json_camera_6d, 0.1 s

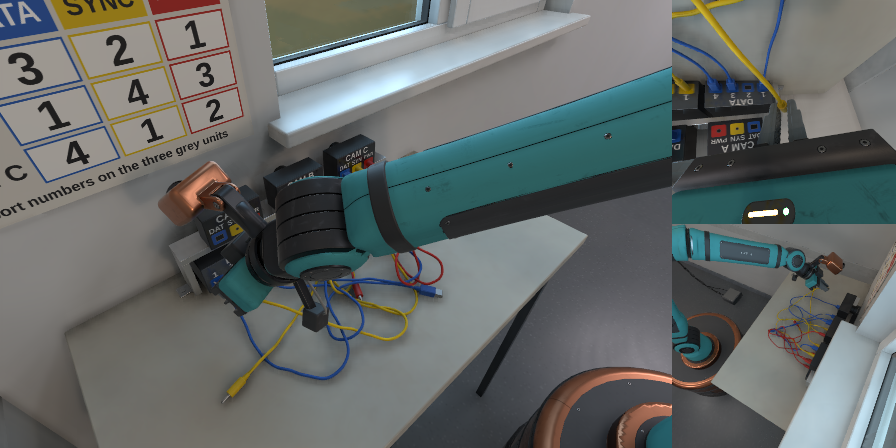R -150 86 502, -61 36 71, -43 60 -67, 11. Camera 506, -3 -75 -66
{"arm": {"position": [-0.150, 0.086, 0.502], "rotation": [0.669, 0.713, 0.210, -0.429, 0.602, -0.674], "gripper": 0.011}}

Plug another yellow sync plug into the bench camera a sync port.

{"arm": {"position": [-0.143, 0.037, 0.512], "rotation": [0.522, 0.848, 0.095, -0.699, 0.489, -0.521], "gripper": 0.000}}
